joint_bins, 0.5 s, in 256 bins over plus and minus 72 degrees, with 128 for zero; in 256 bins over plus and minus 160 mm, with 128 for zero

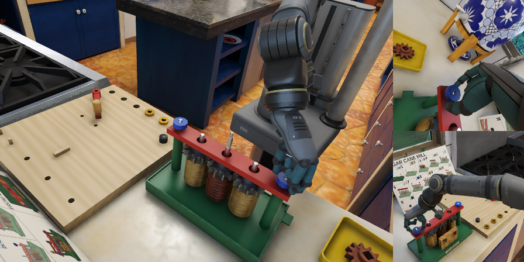R joints 1 16 20 90 23 48 -50, 503 204 161, 0 0 -100, 57 82 0, 20, tips 10 16 104, 15 60 105, 5 38 59. Torso joints 532. Base. Camera 846 267 471, -63 -48 -61, -67 74 11

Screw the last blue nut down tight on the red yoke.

128 128 128 128 128 128 128 0 130 141 128 128 115 126 128 128 128 128 128 128 128
